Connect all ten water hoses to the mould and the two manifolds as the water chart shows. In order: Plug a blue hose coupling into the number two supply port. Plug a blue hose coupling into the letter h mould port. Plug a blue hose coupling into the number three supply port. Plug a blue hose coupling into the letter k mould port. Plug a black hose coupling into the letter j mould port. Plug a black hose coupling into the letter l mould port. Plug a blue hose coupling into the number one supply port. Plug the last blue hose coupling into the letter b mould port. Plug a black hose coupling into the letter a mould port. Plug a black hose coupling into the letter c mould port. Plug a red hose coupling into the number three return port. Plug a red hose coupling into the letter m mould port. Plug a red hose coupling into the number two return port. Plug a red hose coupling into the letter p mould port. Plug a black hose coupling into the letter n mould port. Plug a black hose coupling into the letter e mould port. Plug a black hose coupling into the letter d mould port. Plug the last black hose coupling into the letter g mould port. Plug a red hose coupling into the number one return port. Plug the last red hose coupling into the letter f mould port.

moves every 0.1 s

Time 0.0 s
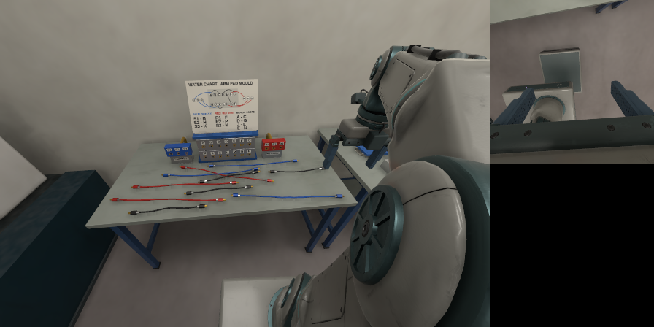C541 R570573333500600500600500503110e529520255 E498541

hold
E501509
E504530
E506551
E507558
E505545
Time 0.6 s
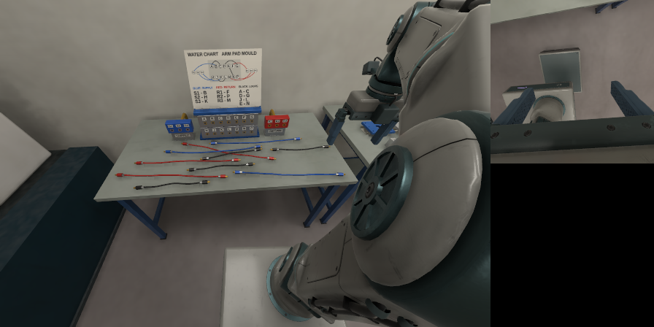C550 R572569334500600500600500501110e529517257 E499550

hold
hold
hold
hold
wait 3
B500500504
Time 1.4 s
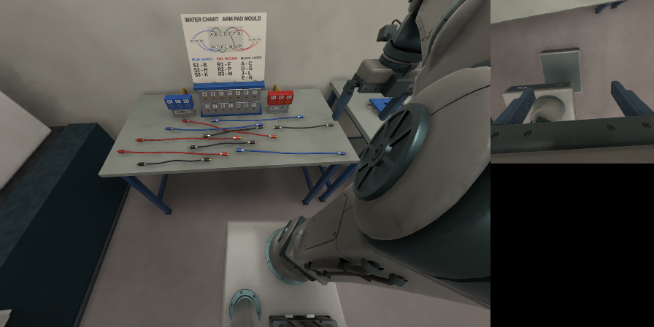C555 R573568335500600500600500500110e530515258 E500555

B500500513
B500500524
B500500535
R499500500 B500500544
B500500553
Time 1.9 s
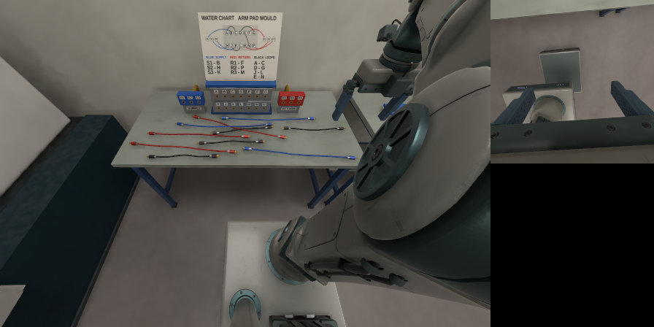C555 R573568335500600500600500500110e530515258 E500555

B500500561
B500500567
B500500573
B500500578
B500500582
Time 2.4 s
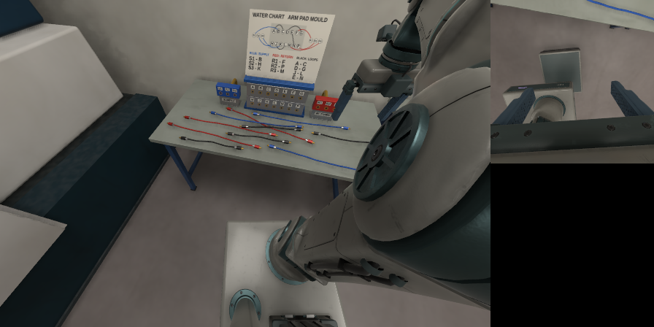C555 R572568335500600500600500500110e530515258 E500555

B500500584
B500500585
B500500584
B500500583
B500500580
